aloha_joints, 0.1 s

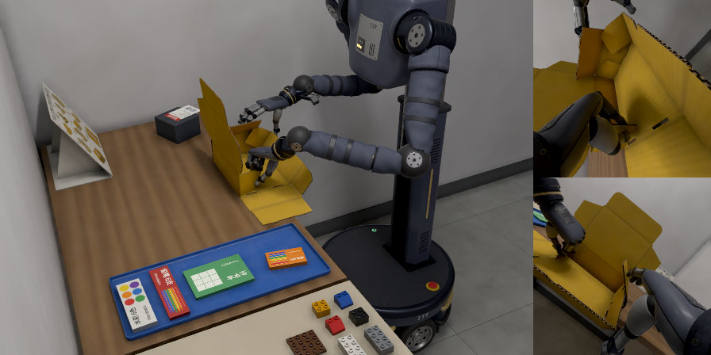R joints -27 2 -7 131 4 -34 -6, 427 -148 876, 54 10 -83, 82 14 55, 96, tips 15 -23 117, 21 121 116, 4 116 119, -13 117 116, -28 111 98. L joints 21 25 -37 100 47 -52 -57, 536 60 828, 51 -2 -86, -11 99 -9, 0, tips 13 -31 122, 18 -43 123, 6 -46 60, -11 -43 56, -22 -42 51. Torso joints 725. Base. Camera 1060 1442 1733, -32 -79 -52, -91 40 -5
[0.371, 0.440, -0.652, 1.748, 0.813, -0.908, -1.000, 0.00, 0.013, -0.031, 0.122, 0.018, -0.043, 0.123, 0.006, -0.046, 0.060, -0.011, -0.043, 0.056, -0.022, -0.042, 0.051, -0.471, 0.035, -0.122, 2.290, 0.077, -0.592, -0.098, 1.00, 0.015, -0.023, 0.117, 0.021, 0.121, 0.116, 0.004, 0.116, 0.119, -0.013, 0.117, 0.116, -0.028, 0.111, 0.098, 0.725, 0.000, 0.000, 0.000]

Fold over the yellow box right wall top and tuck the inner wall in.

[0.372, 0.433, -0.664, 1.693, 0.840, -0.887, -1.036, 0.00, 0.019, -0.062, 0.108, 0.025, -0.013, 0.100, 0.006, -0.045, 0.063, -0.011, -0.043, 0.056, -0.022, -0.042, 0.050, -0.378, 0.012, -0.167, 2.247, -0.042, -0.678, -0.008, 1.00, 0.015, -0.023, 0.117, 0.025, 0.116, 0.119, 0.004, 0.116, 0.119, -0.013, 0.117, 0.116, -0.028, 0.113, 0.095, 0.725, 0.000, 0.000, 0.000]
